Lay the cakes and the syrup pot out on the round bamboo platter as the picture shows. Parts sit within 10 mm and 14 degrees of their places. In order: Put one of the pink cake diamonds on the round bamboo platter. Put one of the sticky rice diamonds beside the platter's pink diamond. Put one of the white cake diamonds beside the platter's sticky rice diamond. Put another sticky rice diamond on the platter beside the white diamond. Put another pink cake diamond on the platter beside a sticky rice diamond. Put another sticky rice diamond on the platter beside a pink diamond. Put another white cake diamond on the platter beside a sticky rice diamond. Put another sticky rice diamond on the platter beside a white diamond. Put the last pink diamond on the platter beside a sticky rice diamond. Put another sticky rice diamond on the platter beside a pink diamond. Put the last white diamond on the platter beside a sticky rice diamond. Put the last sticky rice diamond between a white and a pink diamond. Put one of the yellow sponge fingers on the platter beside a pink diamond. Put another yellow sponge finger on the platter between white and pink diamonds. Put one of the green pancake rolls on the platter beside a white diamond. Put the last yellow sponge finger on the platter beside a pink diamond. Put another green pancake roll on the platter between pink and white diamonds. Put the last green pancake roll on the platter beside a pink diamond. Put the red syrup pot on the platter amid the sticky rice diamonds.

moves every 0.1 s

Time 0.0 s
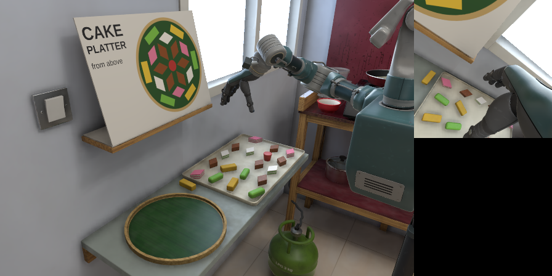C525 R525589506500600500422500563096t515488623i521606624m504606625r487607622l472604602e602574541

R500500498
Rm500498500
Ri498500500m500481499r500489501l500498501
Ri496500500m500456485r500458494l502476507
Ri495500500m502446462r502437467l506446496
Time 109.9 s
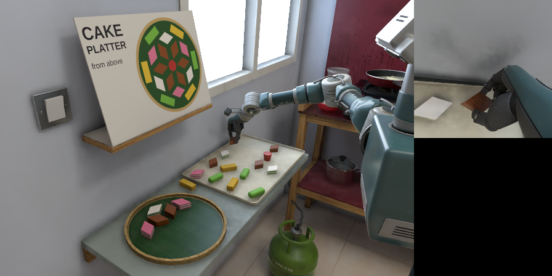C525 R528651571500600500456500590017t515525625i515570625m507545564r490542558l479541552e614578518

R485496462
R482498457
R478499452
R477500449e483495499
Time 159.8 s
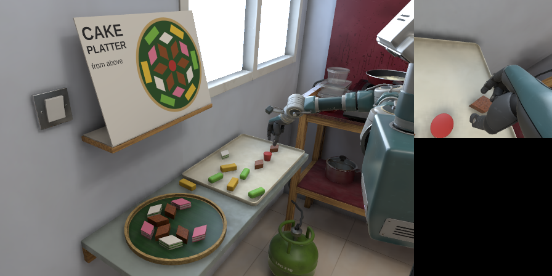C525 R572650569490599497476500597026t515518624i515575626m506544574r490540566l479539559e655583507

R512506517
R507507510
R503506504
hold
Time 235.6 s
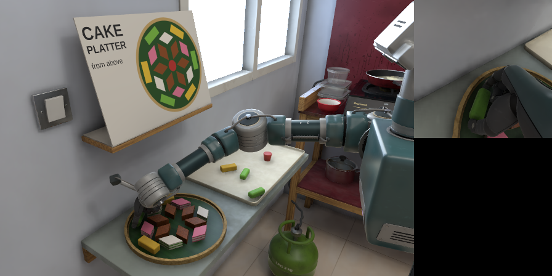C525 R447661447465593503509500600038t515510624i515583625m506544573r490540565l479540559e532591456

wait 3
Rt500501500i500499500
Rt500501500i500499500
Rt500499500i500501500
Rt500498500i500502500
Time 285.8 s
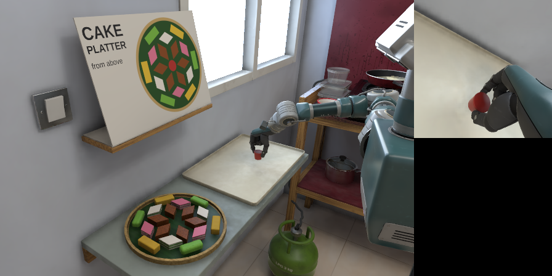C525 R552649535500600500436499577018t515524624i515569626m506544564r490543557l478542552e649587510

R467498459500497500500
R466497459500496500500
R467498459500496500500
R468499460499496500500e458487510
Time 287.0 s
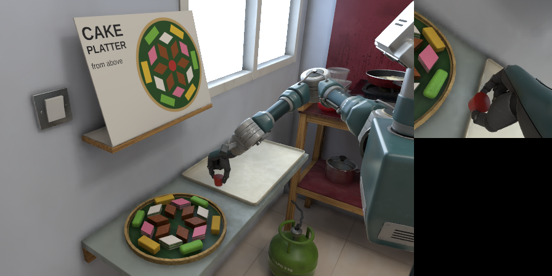C525 R508647482500600500423500564017t515524624i515569626m506544564r490543557l478542552e591572514

R466501461500496500500
R467502461500496500500
R467503461500497500500
R467502461500497500500
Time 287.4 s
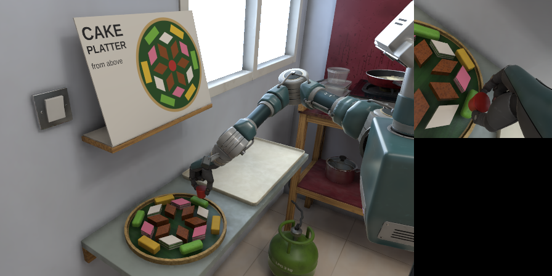C525 R496648467500600500420500560017t515524624i515569626m506544564r490543557l478542552e571572506

R468500462500497501500e461500474
R471499465500498501500
R474501470
R480504475500499500500
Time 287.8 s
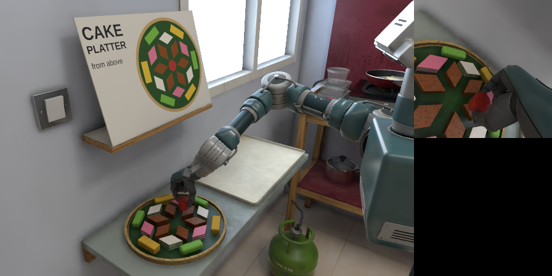C525 R481649450500600500418500557017t515524624i515569626m506544564r490543557l478542552e555573494

R485506481
R491507486
R496507492
R500505496
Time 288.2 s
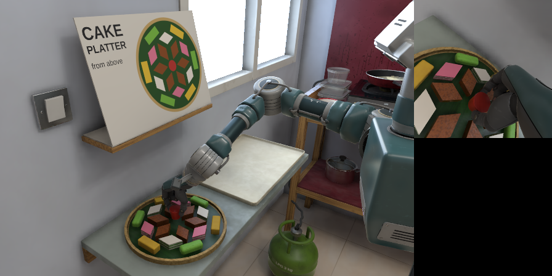C525 R477652444500600500418500557017t515524624i515569626m506544564r490543557l478542552e550575489

hold
hold
R500500499
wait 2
R501501499
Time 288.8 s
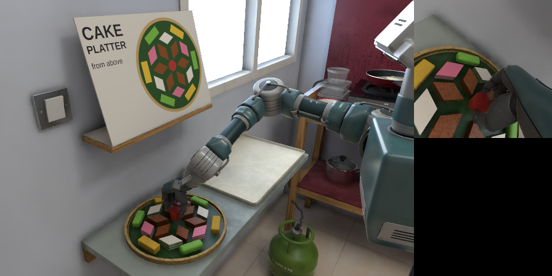C525 R477653444500600500418500557017t515524624i515569626m506544564r490543557l478542552e550576489

R501504499
R501507499500499501500
R501508499
R501509500500499500500
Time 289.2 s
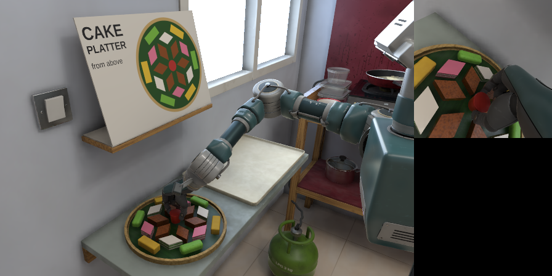C525 R477656444500600500417500556017t515524624i515569626m506544564r490543557l478542552e550577489

R500508500
R500506499
R501503498
hold
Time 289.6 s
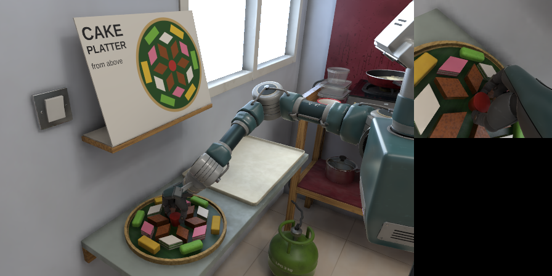C525 R477659444500600500417500555017t515524624i515569626m506544564r490543557l478542552e549579489

Rt502507499
hold
hold
Rt500503499i500497499
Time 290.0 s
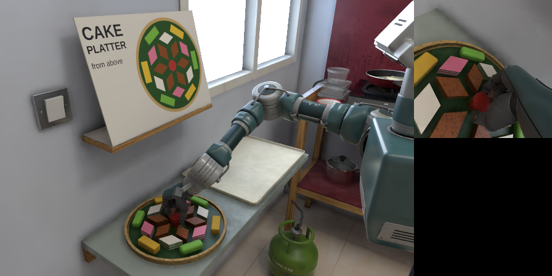C525 R477659444500600500417500555017t516525625i515569626m506544564r490543557l478542552e549579489

Rt499500500i500499500
Rt499499500i500501500
Rt499498500i500502500
Rt500498500i500502500
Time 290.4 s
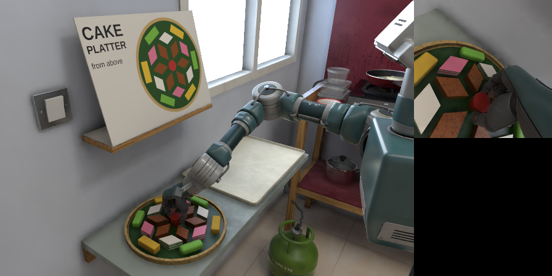C525 R477659444500600500417500555020t515523625i515571626m506544564r490543557l478542552e549579489

Rt500497500i500503500
Rt500492500i500508500m500499504r500500502l500499502
Ri500507500m500500506r500500504l501498505
Rm500500506r500498506l500499504
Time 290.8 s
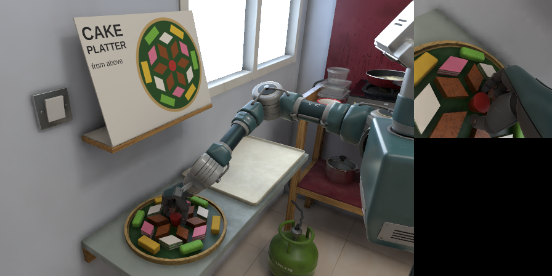C525 R477659444500600500417500555030t515516625i515578626m506544568r490542559l478540554e549579489

Rm500500505r500499504l500500503
Rm500500504l500500502
Rr500500502
Rl500500502
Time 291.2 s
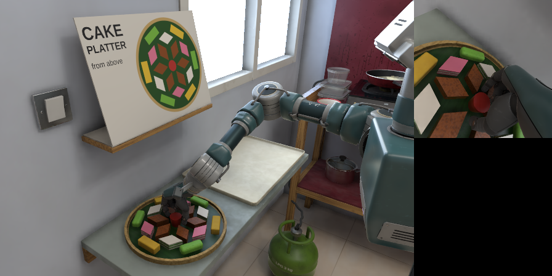C525 R477659444500600500417500555032t515514625i515579626m506544574r490541564l478540558e549579489

hold
Rr500499501l501500501
hold
Rr500499501l501499501
R500499499
R501497499
R501493499
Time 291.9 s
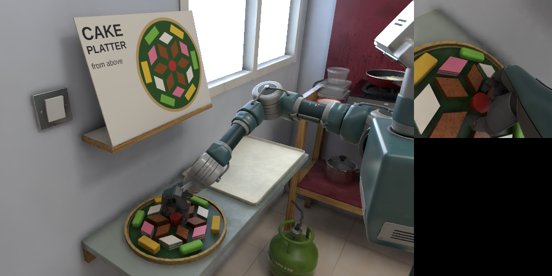C525 R477658444500600500417500555033t515514625i515579626m506544574r490540566l479539560e550579489

R501489498
R500487498
R500486498
R501487499
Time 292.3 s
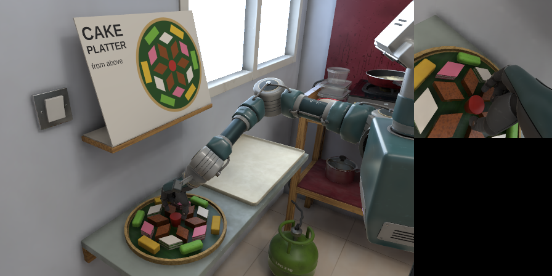C525 R477653444500600500417500555033t515514625i515579626m506544574r490540566l479539560e550576489

R501490499
R501495499
hold
hold
R503497500t500497500i500503500
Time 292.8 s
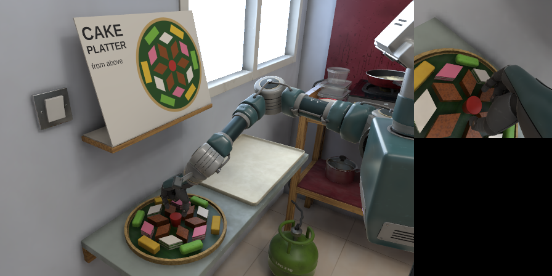C525 R477651444500600500417500555033t515514625i515579626m506544574r490540566l479539560e550575489

R505494502t500492500i500508500
R508489504t500487500i500513500
R512485505500501500500t500484500i500516500
R518483510500502500500t500483499i500515499
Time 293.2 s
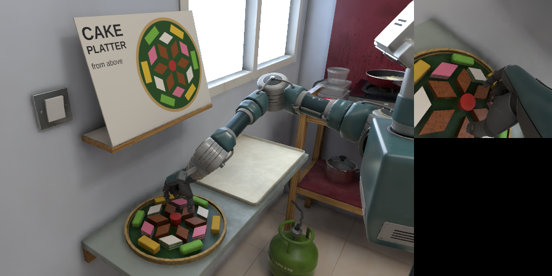C525 R480647446500600500417500556053t515501625i515594626m506544574r490540566l479539560e553572492

R524482516501503500500t500487498i500512498
R531484523501504500500
R536487528500505500500
R538490532500505499500e541493525
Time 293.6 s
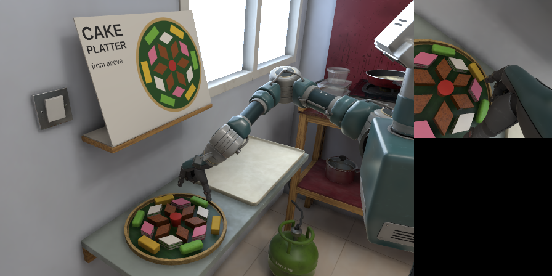C525 R492640456499600500420499561071t515488623i515604624m506544574r490540566l479539560e565568502

R538491534500505499500e543495523
R537492534500506499500e546499522
R537491535501506500500e548501520
R539491534501506500500e552504518
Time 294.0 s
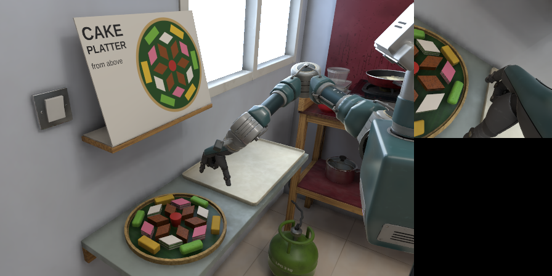C525 R508637472499600500426499567071t515488623i515604624m506544574r490540566l479539560e585567512

R541489533500506499500e556505515
R541491532500505499500e557509511
R537491530500505500500
R532492527501504500500
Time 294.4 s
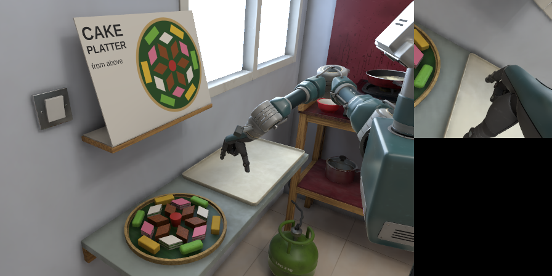C525 R523633485499600500431499572071t515488623i515604624m506544574r490540566l479539560e609571517

R526493524501503499500
R520493520500502499500
R516494516500502500500
R512495510
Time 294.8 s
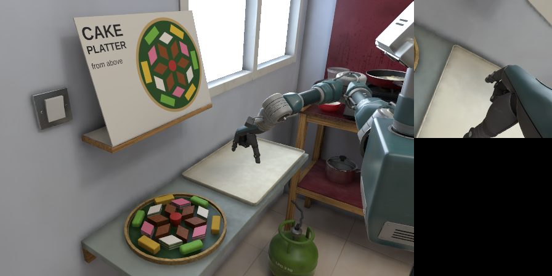C525 R534630496500600500434499575071t515488623i515604624m506544574r490540566l479539560e624576517

R507496505
R503498501
hold
hold
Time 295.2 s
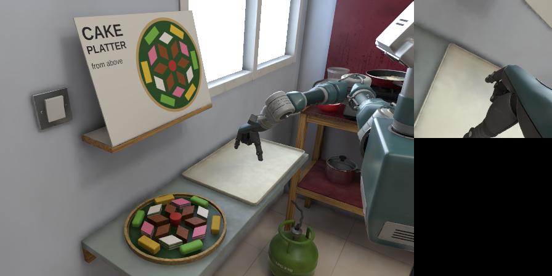C525 R536629498499600501434499576071t515488623i515604624m506544574r490540566l479539560e627577517

hold
hold
hold
hold
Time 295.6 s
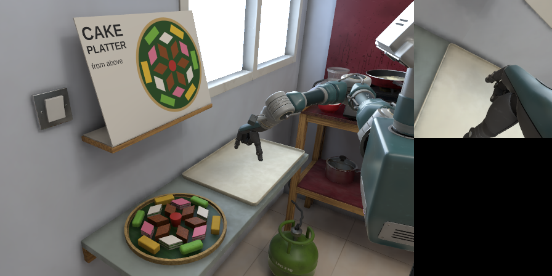C525 R536629498500600501435499576071t515488623i515604624m506544574r490540566l479539560e627577517

hold
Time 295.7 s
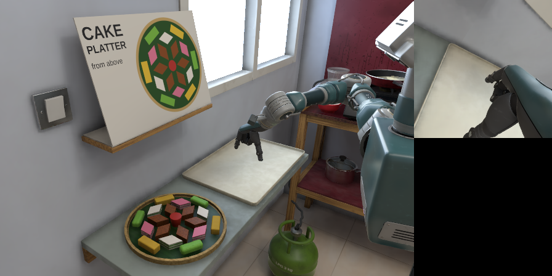C525 R536629498500600501435499576071t515488623i515604624m506544574r490540566l479539560e627577517

hold
hold
hold
hold
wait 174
done
